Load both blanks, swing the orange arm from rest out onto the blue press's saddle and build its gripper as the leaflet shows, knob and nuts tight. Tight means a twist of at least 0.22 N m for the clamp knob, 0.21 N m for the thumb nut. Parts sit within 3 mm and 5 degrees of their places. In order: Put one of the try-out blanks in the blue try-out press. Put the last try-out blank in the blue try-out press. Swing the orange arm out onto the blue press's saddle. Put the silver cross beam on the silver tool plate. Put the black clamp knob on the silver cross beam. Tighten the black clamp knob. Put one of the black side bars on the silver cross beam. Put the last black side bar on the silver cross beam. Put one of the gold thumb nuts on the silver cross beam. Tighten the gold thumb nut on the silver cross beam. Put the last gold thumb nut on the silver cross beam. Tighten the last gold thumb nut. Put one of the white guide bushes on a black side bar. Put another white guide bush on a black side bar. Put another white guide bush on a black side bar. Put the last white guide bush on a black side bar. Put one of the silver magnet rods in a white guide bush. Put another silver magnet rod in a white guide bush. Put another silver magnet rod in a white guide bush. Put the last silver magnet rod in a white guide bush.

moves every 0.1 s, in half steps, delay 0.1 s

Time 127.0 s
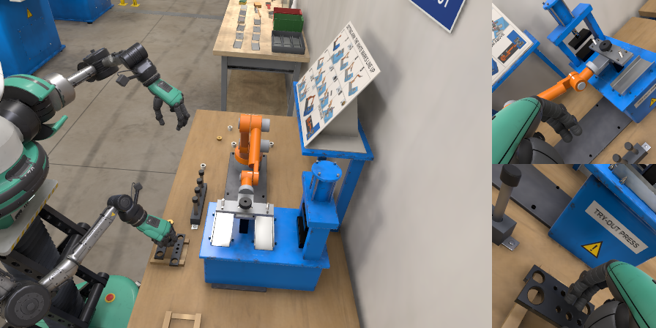C540 R445734420500600500600500493024t515528624i524567625m507567625r490540559l479540554e381697345 L450647468500600500403500526043t515482624i524424626m506424625r490459566l479460559e378633536

R553408464
R553410464r500501498l500501498
R551410465e540462490
R550410463e540458490
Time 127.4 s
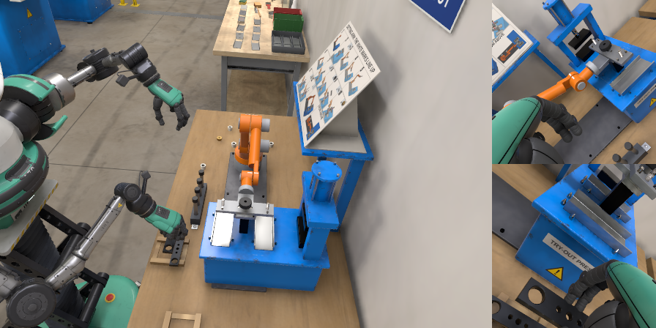C540 R456714412500600500600500493024t515528624i524567625m506567625r490541557l478541552e389691343 L450647468500600500403500526043t515482624i524424626m506424625r490459566l479460559e377633536

R552410462r499502499e538458494
R553410464e537456500
R554410468e538452504
R559410482e544442512
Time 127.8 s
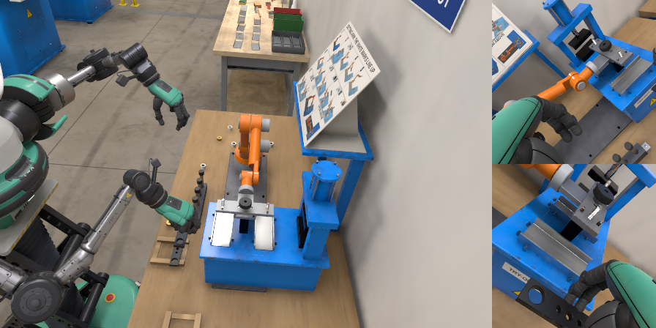C540 R467695404500600500600500494024t515528624i524567625m506567625r490543556l478542551e397682342 L450647468500600500403500526043t515482624i524424626m506424625r490459566l479460559e377633536

R563414498e550422511
R564420520e553402515
R567424537e547394530
R568432549e536406556
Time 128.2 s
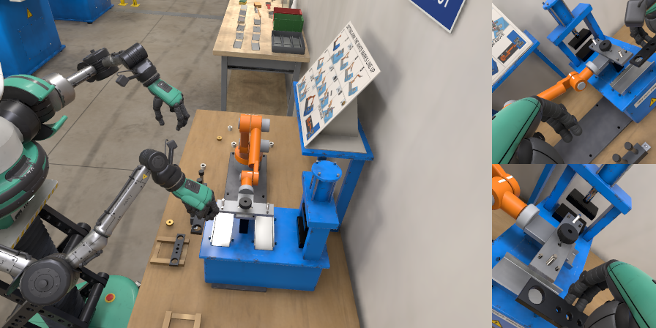C540 R481677404499600500600501494024t515528624i524567625m506567625r490543556l478542551e408665345 L450647468500600500403500526043t515482624i524424626m506424625r490459566l479460559e378633535

R563444555
R546482546
R527516527
R513522511
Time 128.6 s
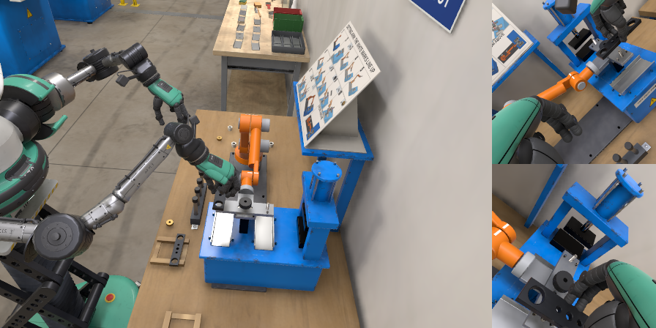C540 R494666414499600500600501493024t515528624i524567625m506567625r490543556l478542551e414648359 L450647468500600500403500526043t515482624i524424626m506424625r490459566l479460559e377632535

hold
hold
hold
hold
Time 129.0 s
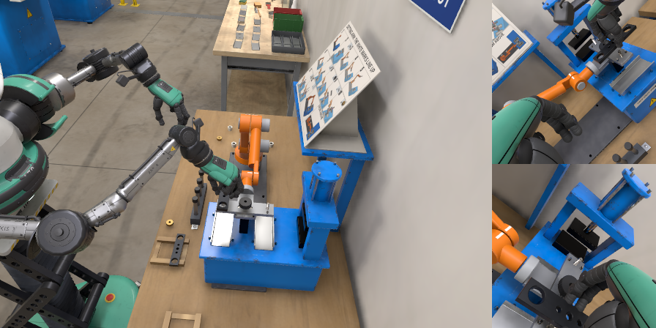C540 R496669415500600500600500493024t515528624i524567625m506567625r490543556l478542551e414649360 L450647467500600500403500526043t515482624i524424626m506424625r490459566l479460559e377632535

hold
R494516499501498494500
R490532500501496492500
R492528499
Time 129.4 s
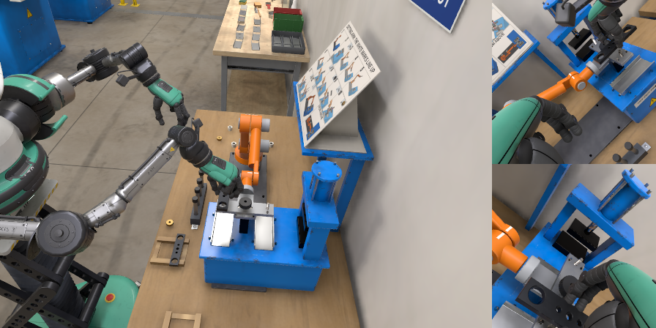C540 R495670416501600500600499494024t515528624i524567625m506567625r490543556l478542551e413651359 L450647468500600500403500526043t515482624i524424626m506424625r490459566l479460559e377632536

R498514497
R502508499
R503508498
R502506499
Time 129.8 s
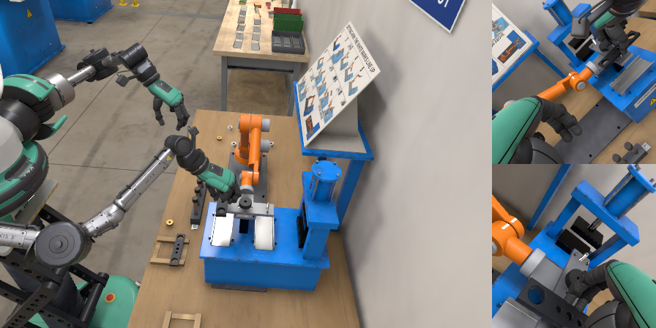C540 R495675415503600500600497495024t515528624i524567625m506567625r490543556l478542551e412655357 L450647468500600500403500526043t515482624i524424626m506424625r490459566l479460559e377632536

R500506500
R500504500
hold
hold
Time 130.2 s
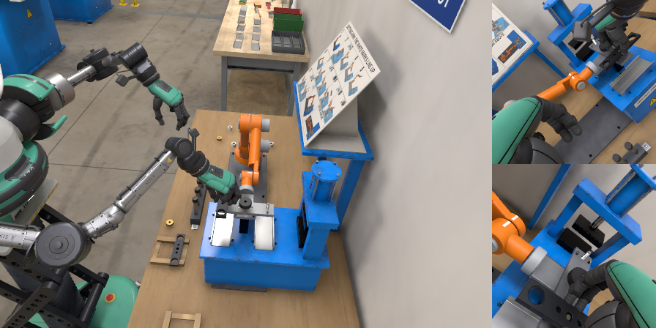C540 R495676415503600500600497495024t515528624i524567625m506567625r490543556l478542551e412655357 L450647468500600500403500526043t515482624i524424626m506424625r490459566l479460559e377632536

R500510500
R500520500
R499524498
R499522498
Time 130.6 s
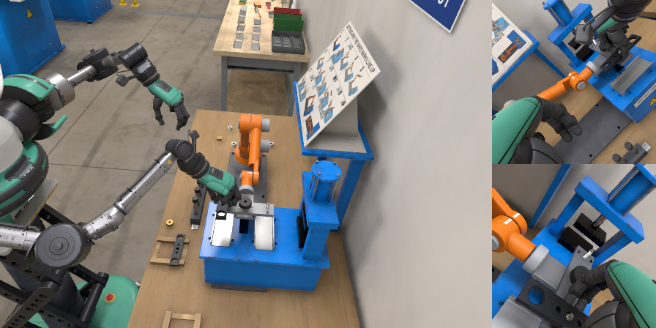C540 R495678415503600500600497495024t515528624i524567625m506567625r490543556l478542551e412656357 L450647468500600500403500526043t515482624i524424626m506424625r490459566l479460559e377632536

hold
R500510500
hold
hold
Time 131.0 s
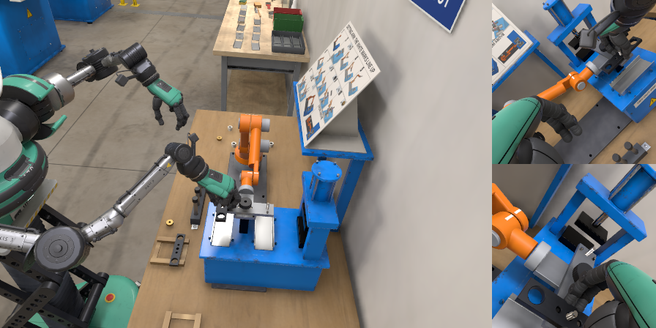C540 R494680415504600501600496495024t515528624i524567625m506566625r490543556l478542551e412658356 L450647468500600500403500526043t515482624i524424626m506424625r490459566l479460559e377632536

R500506500500498500500t501519494i499490497m500491496
R500502500t500501500i500499500m500499500
R500500500500500500500t500499500i500501500m500501500
Rt500499500i500502500m500502500
Rt500499500i500502500m500502500
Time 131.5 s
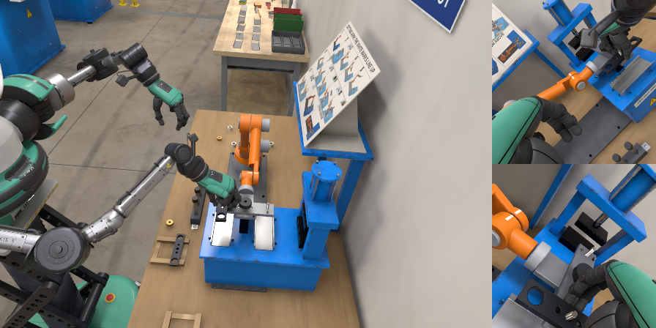C540 R495680415505600501600495495027t515525624i524567625m506567625r490543556l478542551e412658356 L450647468500600500403500526043t515482624i524424626m506424625r490459566l479460559e377632536

Rt500498500i500503500m500503500
Rt500494500i500506500m500506500r500498504l500499503
Rm500506500
R500496500t500497500m501505500r500498507l501498506
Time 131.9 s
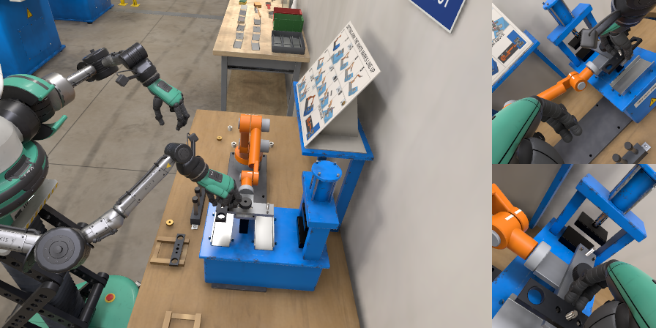C540 R494680415505600501600495495031t515524624i524570625m506570625r490543556l478542551e412658356 L450647468500600500403500526043t515482624i524424626m506424625r490459566l479460559e377632536

R500488500m501504501r500500504l501499504
R500462500t500501500i500499500r500500504l500500503
R495440494i500498500l500500502
R476442471500498500500m500498500r500500502e502484466
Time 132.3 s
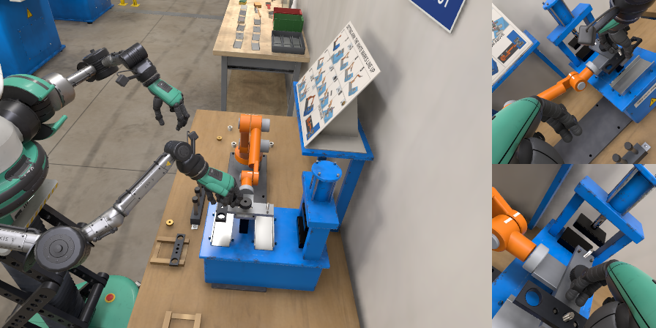C540 R495676415505600501600495495041t515520624i524575625m507577625r490541563l478540557e412656356 L450647468500600500403500526043t515482624i524424626m506424625r490459566l479460559e377632536

R456460443501496502500m500496500r500500502e493504433
R443484423500494503500l501500501
R438502412500492503500r500499501
R435512411500492503500r500499501
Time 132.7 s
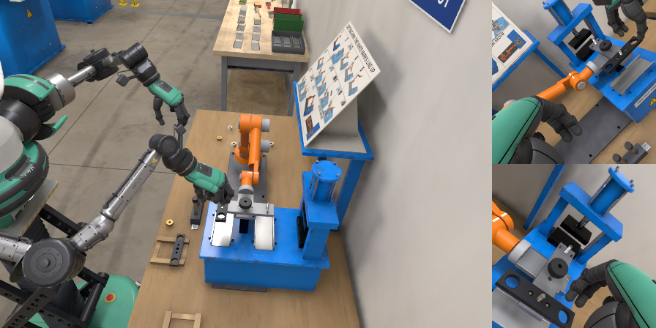C540 R487667405505600501600495498038t515521624i524573625m507574626r490541565l478540558e411657344 L450647468500600500403500526043t515482624i524424626m506424625r490459566l479460559e377633536

R434512414500492503500
R434512414498494504500l500499501
R434512414498494504500
R434512414500492503500e436512416
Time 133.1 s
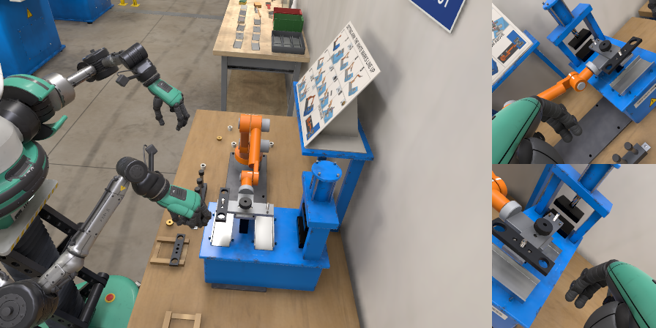C540 R473670386504600501600496504038t515521624i524573625m507573626r490540566l479539559e401664325 L450647468500600500403500526043t515482624i524424626m506424625r490459566l479460559e377633536

R433512413500492503500e427504414
R433512413498494504500
R434512414499494506500
R434512414501492504500
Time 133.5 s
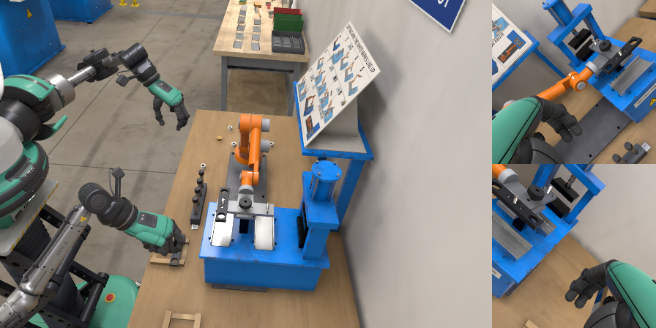C540 R459672367503600501600497508038t515521624i524573625m507573626r490540566l479539560e385666307 L450647467500600500403500526043t515482624i524424626m506424625r490459566l479460559e378633536

R438510416500492503500
R450508432500494503500
R463506453500496503500
R479504475
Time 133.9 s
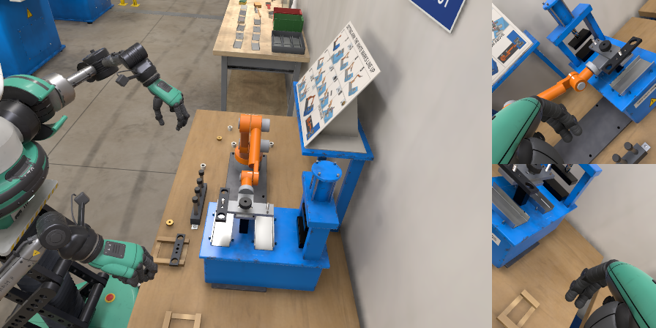C540 R446675350501600501599499514038t515521624i524573625m507573626r490540566l479539560e365661293 L450647467500600500403500526043t515482624i524424626m506424625r490459566l479460559e378633536

hold
hold
hold
hold
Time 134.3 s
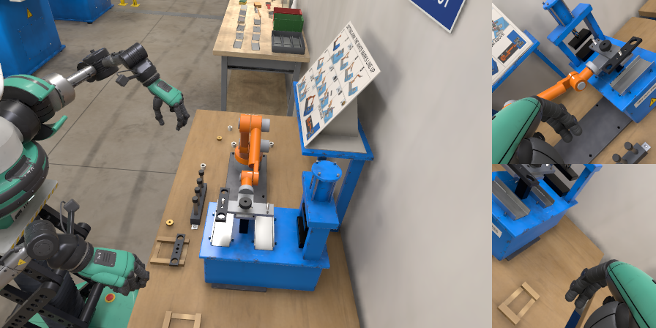C540 R444675347500600501599499514038t515521624i524573625m507573626r490540566l479539560e360658290 L450647468500600500403500526043t515482624i524424626m506424625r490459566l479460559e378633535

B505500500
B513500500
B522501500
B530502501
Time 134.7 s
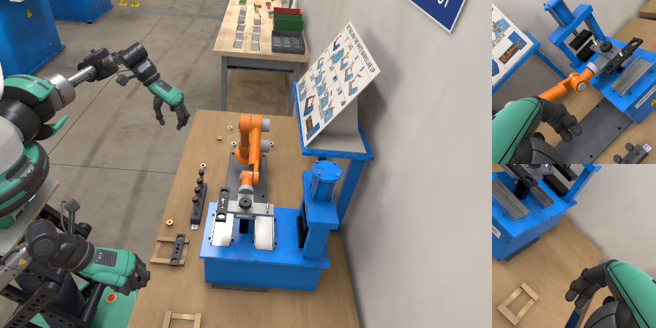C540 R445675347501600501599499514038t515521624i524573625m507573626r490540566l479539560e362658290 L451647467501600500403500526043t515482624i524424626m506424625r490459566l479460559e380633535

B534502501
B535501500
B533501500
B528502501
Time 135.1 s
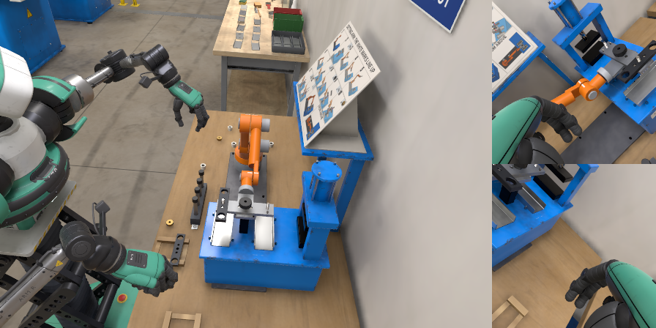C540 R461675347500600501599500514038t515521624i524573625m507573626r490540566l479539560e376658290 L467648468500600500403500526043t515482624i524424626m506424625r490459566l479460559e394633535

B520501501
B510500500
hold
hold
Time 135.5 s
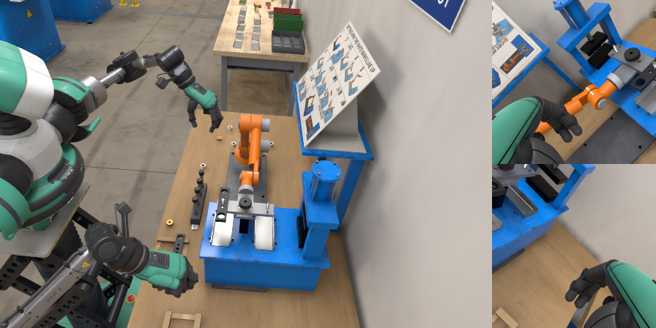C540 R470676347500600501599500515038t515521624i524573625m507573626r490540566l479539560e386658290 L477648468499600500403499526043t515482624i524424626m506424625r490459566l479460559e403633535

hold
hold
hold
L497530482500498500500t500497500i500504500m500504500
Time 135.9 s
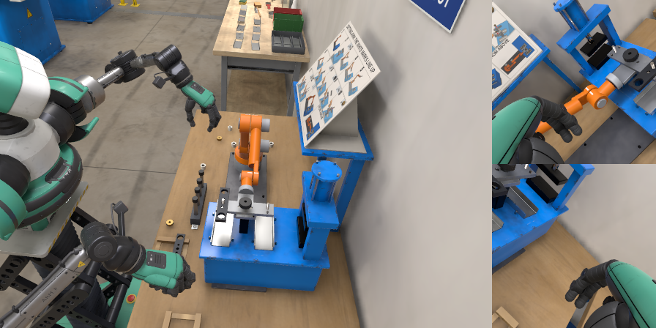C540 R469675347501600501599499515038t515521624i524573625m507573626r490540566l479539560e385658290 L475647467500600500403500526043t515482624i524424626m506424625r490459566l479460559e403633535

L484560462500496500500t500496499i500503499m500502499
L478580449500494500500t500486498i499507499m500507498r500500498l500500498
L478588447500492500500t500499500i500501500m500501500r500501500l500501500
L479590444500494500500t500493499i500504499m500504499r500500499l500500499
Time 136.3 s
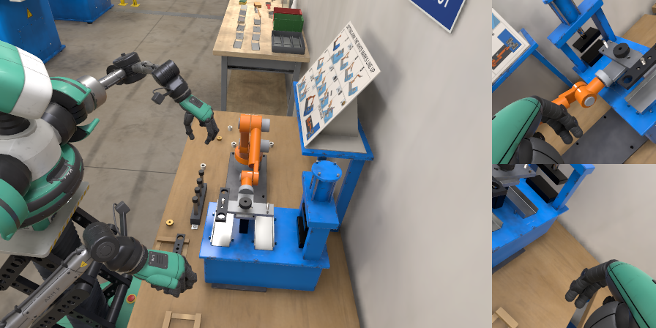C540 R469675347500600501599500515038t515521624i524573625m507573626r490540566l479539560e385658290 L473658461500600500403500523034t515477624i523428625m506428624r490459565l479460559e404635535

L480590445500494500500t500506501i501498500m500498501r500500501l500500501
L480592445500494500500r500500501l500500501
L477592445500494500500i500497501e540526473
L477590445500494500500
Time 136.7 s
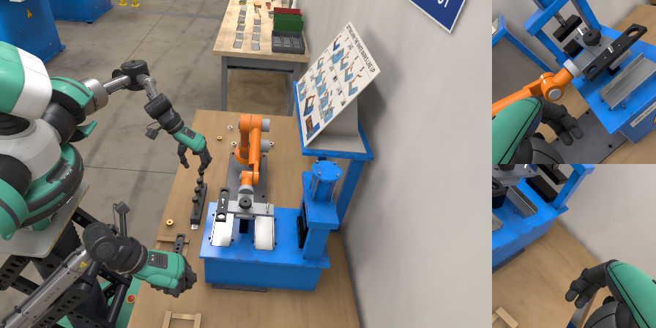C540 R469675347500600501599500515038t515521624i524573625m507573626r490540566l479539560e385658290 L469678449500600500402500518033t515477624i524429625m506428625r490460565l479461559e410641532

L477590445500492500500
L479590444500492500500
L480590445499494498500
L478590447499494498500e536548451
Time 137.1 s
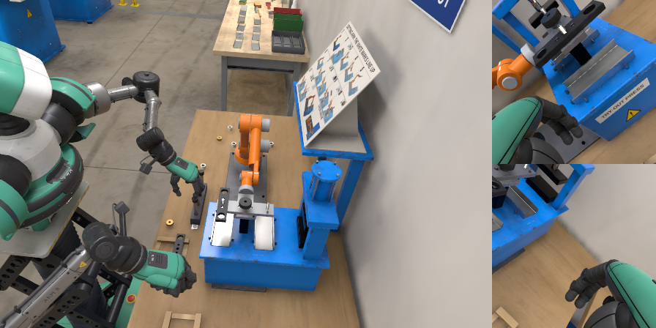C540 R469675347500600501599500515038t515521624i524573625m507573626r490540566l479539560e386658290 L464698437499600500401499513037t515479624i524427625m506428625r490460566l478461559e420649524

L478592447500494500500e534550445
L478590447502494499500e531554440
L478588449500494500500e522556442
L487578465500496500500e509546458
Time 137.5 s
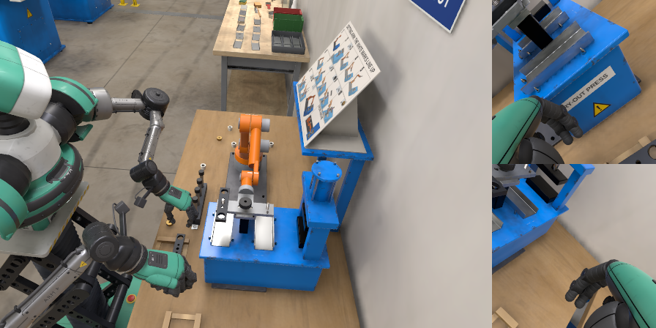C540 R469675347500600501599500515038t515521624i524573625m507573626r490540566l479539560e385658290 L459718425499600500400499508037t515479624i524427625m506428625r490460566l478461559e427660512

L493562483499498498500e501530477
L496534495
hold
L500498500500500500500
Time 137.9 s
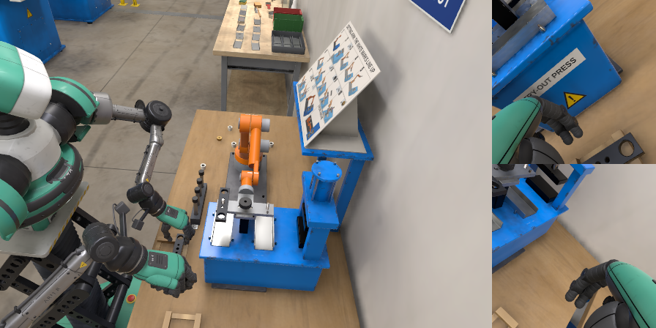C540 R469675347500600501599500515038t515521624i524573625m507573626r490540566l479539560e385658290 L457732420500600500400500506037t515479624i524427625m506428625r490460566l478461559e428667506

L500498500
L500504500
L495532504
L492560506
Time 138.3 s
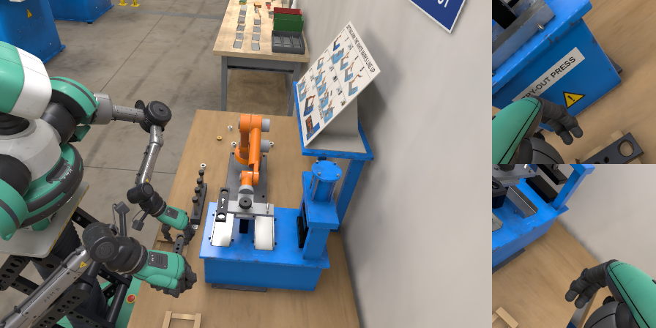C540 R469675347500600501599500515038t515521624i524573625m507573626r490540566l479539560e385658290 L457733419500600500400500506037t515479624i524427625m506428625r490460566l478461559e428668506

L493562508500498500500
L496548505
L498526501
hold
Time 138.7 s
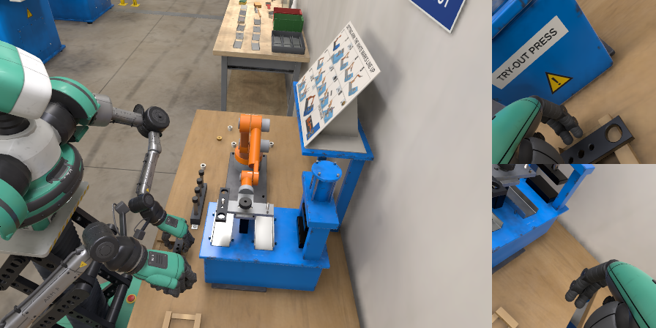C540 R469675347500600501599500515038t515521624i524573625m507573626r490540566l479539560e385658290 L456745421499600500400499505037t515479624i524427625m506428625r490460566l478461559e426673505

L500500500
L500500500
Lt500497500i500503500m500503500
L500502500t500491500i500509500m500508500
L500504500502502499500t500488500i500512500m500512500
Lt500495499i500502499m500502499
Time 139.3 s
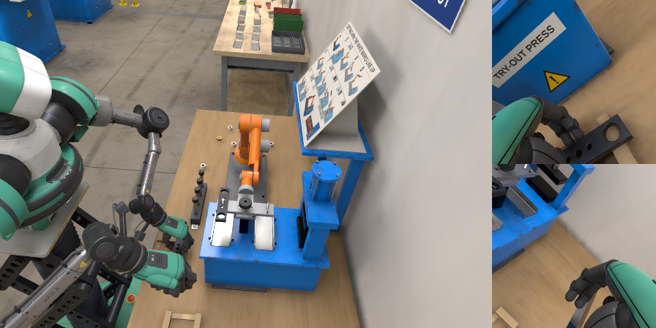C540 R469675347500600501599500515038t515521624i524573625m507573626r490540566l479539560e385658290 L456745421500600500400500505028t515475624i524432626m506432625r490460566l478461559e426673505

L499502498500500500500t501482494i499506497m500506496r500500498l500500498
Lt503468487i498513495m499512494r500500497l501500497
L500500500t504464484i498517494m499516493
L500496500t504466485i498518494r500500497l501499497
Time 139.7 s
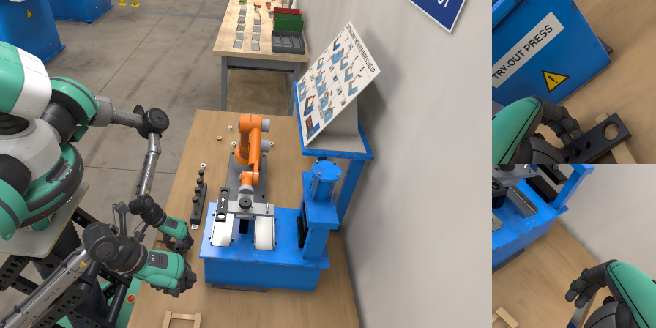C540 R469675347500600501599500515038t515521624i524573625m507573626r490540566l479539560e385658290 L456746420500600500400500506025t515472624i524433625m506432625r490460564l479461557e426673504

L500486500t504465485i497520494m499519493r500500497e507490500
L503456500m499519492l500500498e511478505
L507426500r500500497l500500498e511470512
L513404498e513462511
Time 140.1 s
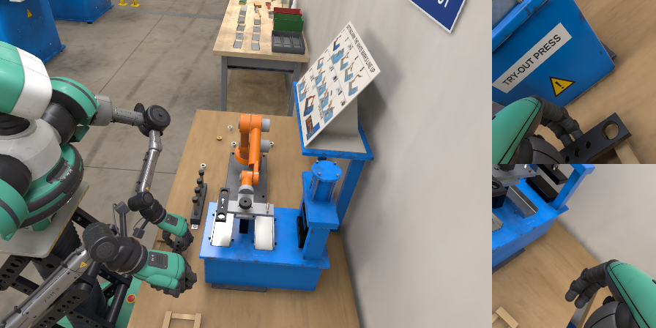C540 R469675347500600501599500515038t515521624i524573625m507573626r490540566l479539560e385658290 L457739420500600500400500506024t515472624i523433625m505433625r490460561l479460555e427671505

L519394496m500518492r500499497l500499498e518458507
L524390495e520456503
L526390495e518456501
L529390496r499499499l500499499e519454499
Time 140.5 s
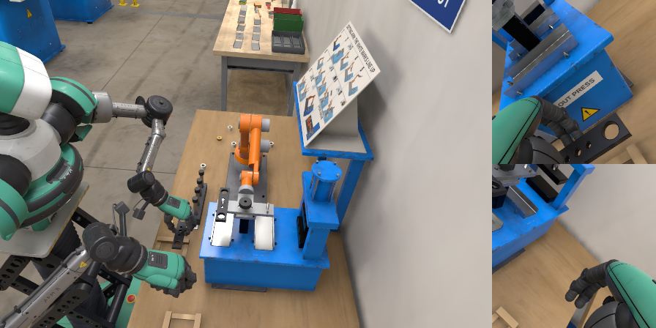C540 R469675347500600501599500515038t515521624i524573625m507573626r490540566l479539560e385658290 L461717420500600500400500506024t515472624i523433625m506433625r490459558l479459552e430663507

L526390495e518454494
L526390495e517456493
L528390494r500499499e517454490
L529392496e518454487
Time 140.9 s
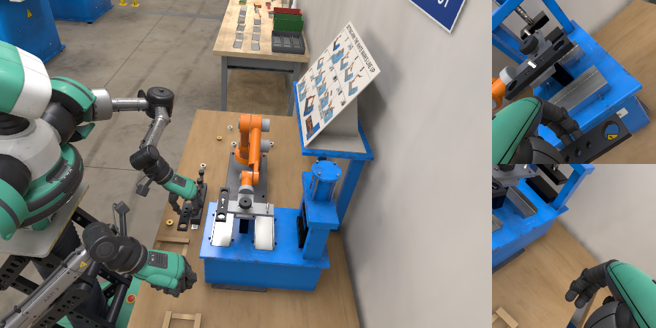C540 R469675347500600501599500515038t515521624i524573625m507573626r490540566l479539560e385658290 L467693419500600500400500506024t515472624i523433625m506433625r490459557l478459552e434653506

L535394494e517454485
L548402494
L564410493
L580428491
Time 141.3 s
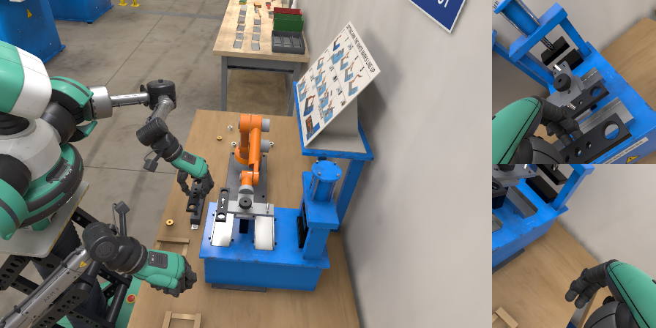C540 R469675347500600501599499515038t515521624i524573625m507573626r490540566l479539560e385658290 L474673418500600501400500506024t515472624i523433625m506433625r490458556l478459551e437643503

L592446490
L603468491
L608484492499500498500e514484462
L610496491e516488454
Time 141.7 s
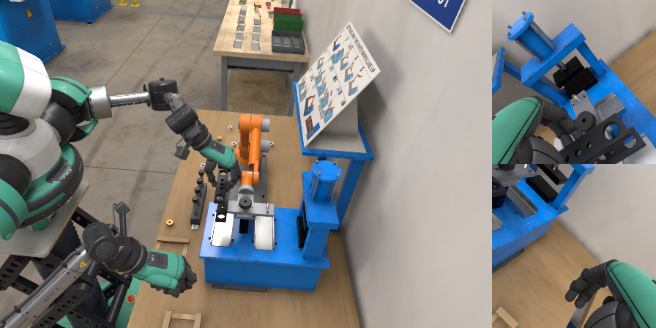C540 R469675347500600501599500514038t515521624i524573625m507573626r490540566l479539560e385658290 L496661416499600501400499506024t515472624i523433625m506433625r490458556l478459551e441638495

L612504490e515492447
L612510490e513492441
L604516493
L572530494
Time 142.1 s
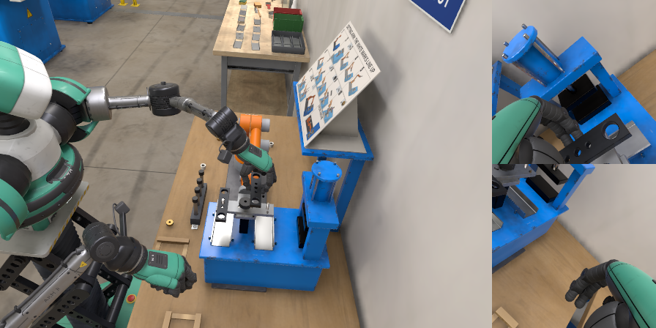C540 R469675347500600501599500514038t515521624i524573625m507573626r490540566l479539560e385658290 L520661414499600501400499506024t515472624i523433625m506433625r490458556l478459551e445635483

L538542497
L514532502
hold
hold
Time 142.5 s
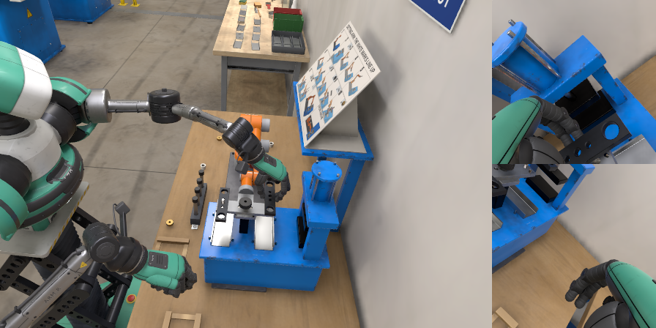C540 R469675347500600501599500515038t515521624i524573625m507573626r490540566l479539560e385658290 L528668413499600500400499506024t515472624i523433625m506433625r490458556l478459551e446637476

hold
L496516498496502495500
L494530499494504495500
L495526504
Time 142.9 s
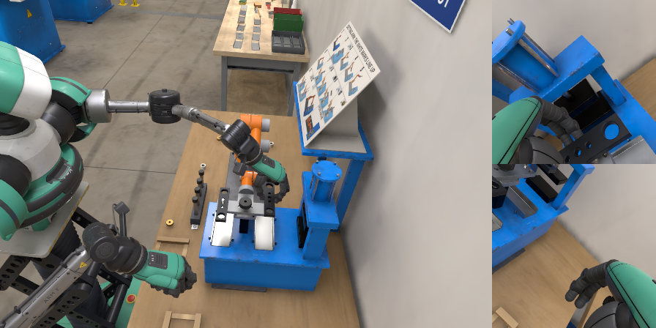C540 R469675347500600501599500515038t515521624i524573625m507573626r490540566l479539560e385658290 L528670413502600499400502507024t515472624i523433625m506433625r490458556l478459551e446638477

L500514503
L502510503
L501508502
L500506500
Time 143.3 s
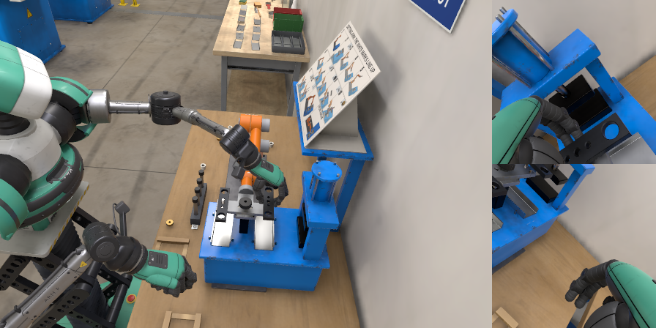C540 R469675347500600501599500515038t515521624i524573625m507573626r490540566l479539560e385658290 L528674413502600498400502508024t515472624i523433625m506433625r490458556l478459551e445641480

L500506500
L500504500
hold
hold
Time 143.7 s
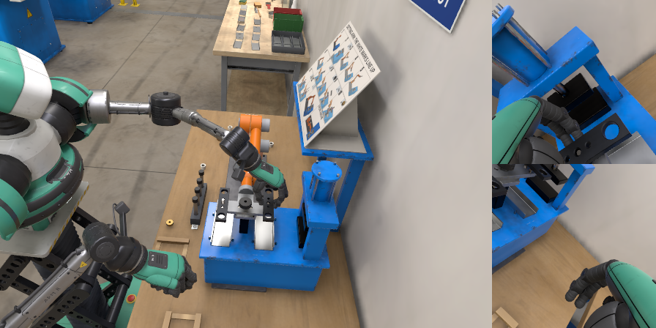C540 R469675347500600501599500515038t515521624i524573625m507573626r490540566l479539560e385658290 L528675413502600498400502508024t515472624i523433625m506433625r490458556l478459551e445642480

hold
L497508500
L497518500
L500524500
L500522500
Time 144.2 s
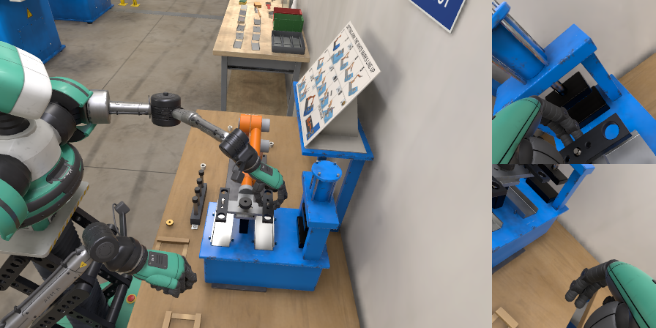C540 R469675347500600501599500515038t515521624i524573625m507573626r490540566l479539560e385658290 L527677413502600498400502508024t515472624i523433625m506433625r490458556l478459551e445643480

L500514500
L500514500500500500500
hold
hold
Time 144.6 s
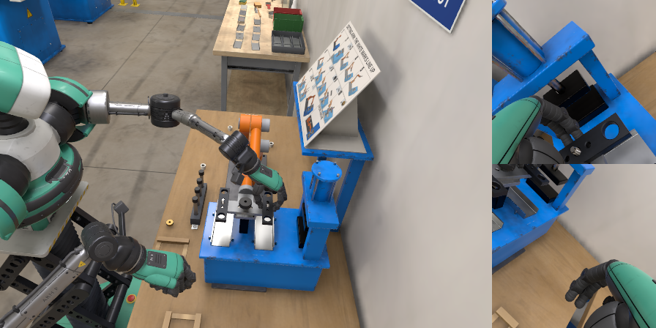C540 R469675347500600501599499515038t515521624i524573625m507573626r490540566l479539560e385658290 L527678413503600497400503508024t515471624i523433626m506433625r490458556l478459551e445644480

L500508500t502473490i499515495m500514495r500499499
L499502498t500491498i500505499m500505499r500499500
L499500498t500501500i500499500m500499500r500501500
Lt500501500i499499500r500501500
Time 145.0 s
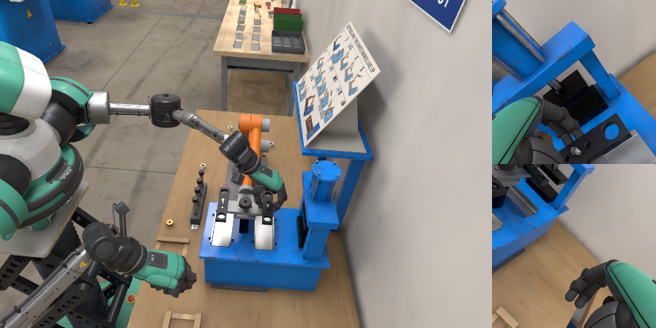C540 R469675347500600501599500515038t515521624i524573625m507573626r490540566l479539560e385658290 L528678413502600497400503508025t515472624i524432626m506432625r490457556l478459551e445644480

Lt500501500i499498500m500498500
Lt500502500i500498500m500498500
L500500500499500498500t500507500i500495500m500495500r500500501l500501501
Lt500508500r500502503l500501504
